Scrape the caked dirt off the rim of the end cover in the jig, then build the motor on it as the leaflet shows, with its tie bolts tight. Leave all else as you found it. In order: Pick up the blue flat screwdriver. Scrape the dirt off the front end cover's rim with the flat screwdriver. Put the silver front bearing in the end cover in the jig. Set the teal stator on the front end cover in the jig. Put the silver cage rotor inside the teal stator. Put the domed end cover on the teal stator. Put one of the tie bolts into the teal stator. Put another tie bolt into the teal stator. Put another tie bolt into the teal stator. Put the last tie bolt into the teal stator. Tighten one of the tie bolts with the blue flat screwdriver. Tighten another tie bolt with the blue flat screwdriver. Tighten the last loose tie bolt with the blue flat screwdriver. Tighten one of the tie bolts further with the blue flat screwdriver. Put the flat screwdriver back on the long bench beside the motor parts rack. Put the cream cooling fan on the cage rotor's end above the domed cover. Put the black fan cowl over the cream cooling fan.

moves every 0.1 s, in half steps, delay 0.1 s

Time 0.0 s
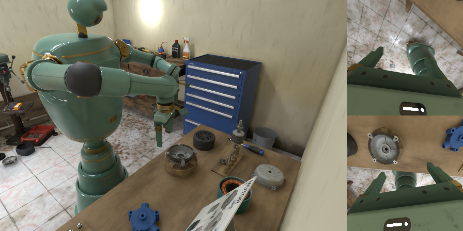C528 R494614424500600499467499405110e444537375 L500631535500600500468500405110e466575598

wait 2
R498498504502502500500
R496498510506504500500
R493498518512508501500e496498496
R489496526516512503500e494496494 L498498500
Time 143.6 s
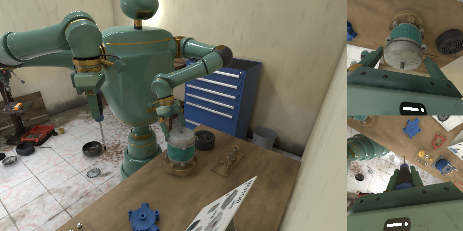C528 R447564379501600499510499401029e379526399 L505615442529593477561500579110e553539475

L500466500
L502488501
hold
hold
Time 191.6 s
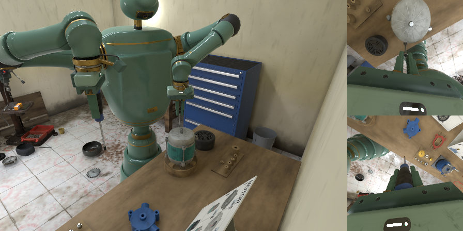C528 R447564379501600499510499401029e379526399 L508604456500600499401500488010e560512490

hold
L499522502
L499544502498500499500
L499554502
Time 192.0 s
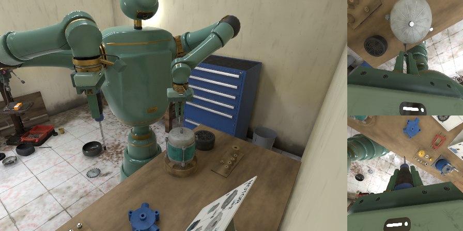C528 R447564380501600499510499401029e379526399 L508608456500600499401500488010e560513489

L499554502
L499550502
L499542502
L500524503
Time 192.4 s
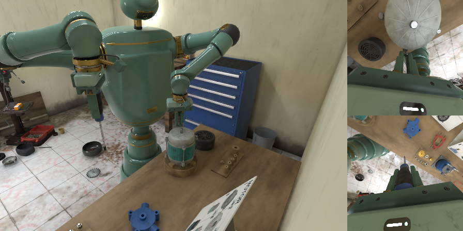C528 R447564379501600499510499401029e379526399 L508620457500600499401500488010e560523484

hold
hold
hold
L500500500
L500504500
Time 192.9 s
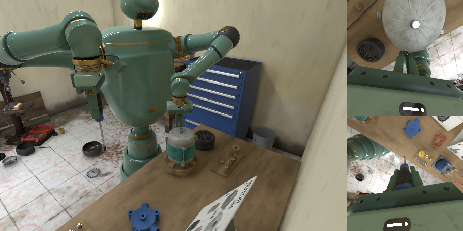C528 R447564379501600499510499401029e379526399 L508621457500600499401500488010e560523483

L499506502
L499506502
L499506502
L500506500
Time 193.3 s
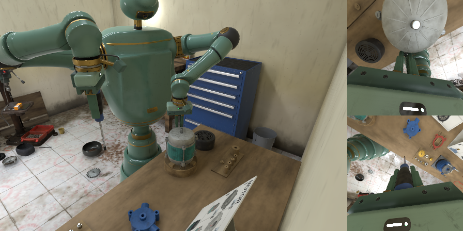C528 R447564379501600499510499401029e379526399 L508623457500600499401500488010e560524483

hold
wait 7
L499500502
L499502502500500500514
L502502501500500500512
